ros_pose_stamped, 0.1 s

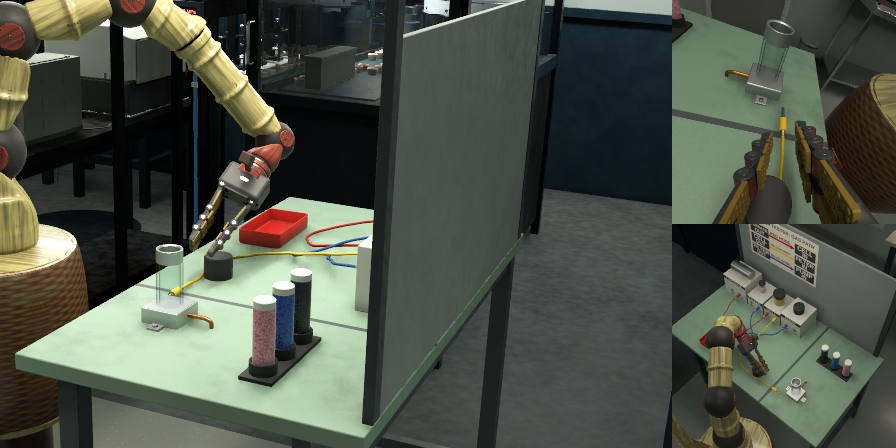R 438 15 87, -43 -68 -59, -90 27 34, 28. Camera 681 -1843 720, 0 95 -30, 100 1 4
pose: {position: {x: 0.4378, y: 0.0147, z: 0.0869}, orientation: {x: 0.590, y: -0.671, z: 0.127, w: 0.432}}
gripper: {position: 0.0276}

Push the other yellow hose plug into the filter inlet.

pose: {position: {x: 0.4347, y: 0.0143, z: 0.0869}, orientation: {x: 0.585, y: -0.674, z: 0.123, w: 0.434}}
